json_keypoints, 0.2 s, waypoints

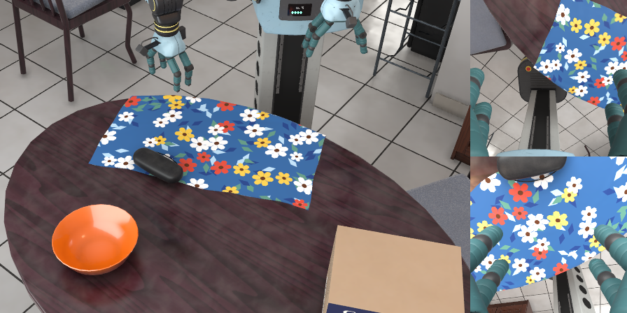R 355 -430 1011, 0 0 -100, -81 -58 0, 82, tips 19 -49 131, 19 49 131, -19 49 131, -19 -49 131. L 473 -44 1152, 0 0 -100, 0 -100 0, 112, tips 19 66 131, 19 -66 131, -19 -66 131, -19 66 131. Camera 1665 -465 1981, -71 11 -69, 14 99 2
{"right": {"points": [355.6, -430.6, 1130.9, 396.6, -400.6, 1010.9, 314.1, -460.0, 1010.9], "thumb": [18.6, -49.1, 131.1], "index": [18.6, 48.7, 130.9], "middle": [-18.6, 48.8, 130.9], "ring": [-18.6, -48.8, 130.9]}, "left": {"points": [473.4, -44.3, 1272.4, 473.2, -110.0, 1152.3, 473.1, 21.7, 1152.5], "thumb": [18.6, 66.1, 131.0], "index": [18.6, -66.1, 131.1], "middle": [-18.6, -66.1, 131.0], "ring": [-18.6, 66.1, 131.0]}}

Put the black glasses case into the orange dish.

{"right": {"points": [356.6, -430.4, 1130.4, 366.3, -380.3, 1010.5, 345.3, -479.8, 1010.3], "thumb": [18.6, -48.8, 130.7], "index": [18.6, 49.2, 130.8], "middle": [-18.6, 49.2, 130.8], "ring": [-18.6, -49.2, 130.8]}, "left": {"points": [473.0, -44.4, 1272.2, 473.0, -110.1, 1152.2, 472.9, 21.6, 1152.3]}}
